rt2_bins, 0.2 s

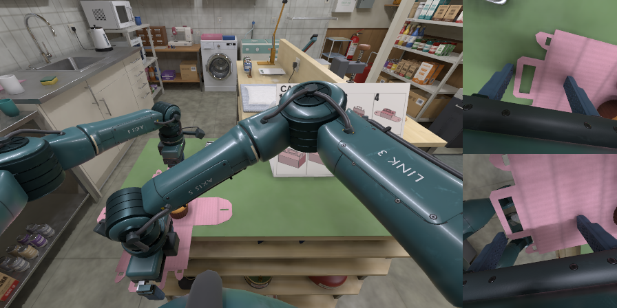R 296 119 895, 6 0 -100, 100 -7 6, 110. L 588 117 894, -4 0 -100, -100 6 4, 80. Base. Head -6 39. Camera 114 -9 1343, 77 -8 -63, -11 -99 0

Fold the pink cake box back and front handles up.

0 129 128 128 128 128 128 1 127 128 128 128 128 128 70 128 128 128 128 128
